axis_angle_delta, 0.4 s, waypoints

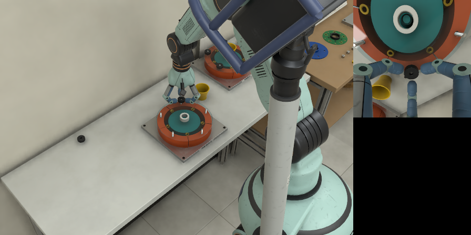R 429 -115 903, 0 0 -100, 98 18 0, 33, tips 0 -25 132, 21 12 133, -21 12 133. Base. Camera -211 755 1932, 42 -55 -72, -79 -61 1

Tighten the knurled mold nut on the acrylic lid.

position: -0.1 -0.1 0.0; rotation: -0.22 0.56 0.80 0.1; gripper: 2.3; thumb: 0.0 0.5 0.0; index: -0.4 -0.3 0.0; middle: 0.4 -0.3 0.0
base: 0.0 0.0 0.0
